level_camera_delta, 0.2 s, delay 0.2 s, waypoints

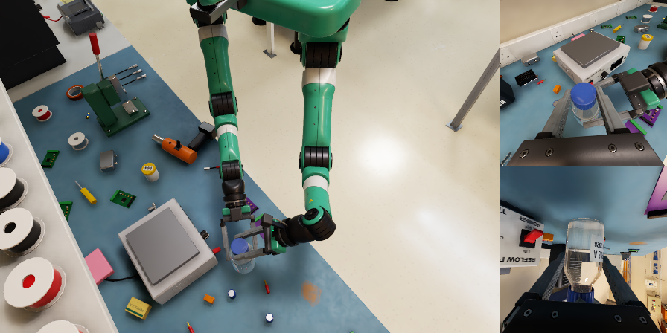R -99 951 318, 10 43 -90, 99 0 11, 69. L -99 883 316, -82 57 0, -1 0 100, 46. Base. Camera 1020, -7 84 54, 100 8 0

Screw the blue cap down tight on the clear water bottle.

R500500501498500500490 L500504500500530499497 B500500500
